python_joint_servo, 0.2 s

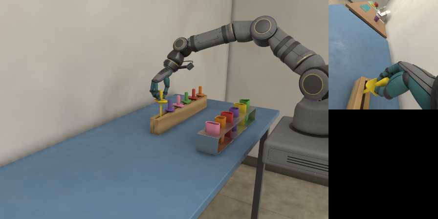R joints 22 50 36 67 7 50 -65, 612 84 149, 0 0 -100, 51 86 0, 10, tips 13 27 104, 20 49 105, 5 50 105. Torso joints 587. Base. Camera 7 1024 452, 50 -81 -30, -85 -53 1
arm.servo_j([0.390, 0.871, 0.631, 1.163, 0.117, 0.879, -1.132])
arm.gripper.move(0.010)
arm.move_thumb(0.013, 0.027, 0.104)
arm.move_index(0.020, 0.049, 0.105)
arm.move_middle(0.005, 0.050, 0.105)
torso.move(0.587)
base.move(0.000, 0.000, 0.000)

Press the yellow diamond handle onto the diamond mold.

arm.servo_j([0.566, 0.682, 0.694, 1.362, 0.195, 0.907, -1.179])
arm.gripper.move(0.000)
arm.move_thumb(0.014, 0.031, 0.103)
arm.move_index(0.020, 0.046, 0.105)
arm.move_middle(0.005, 0.049, 0.104)
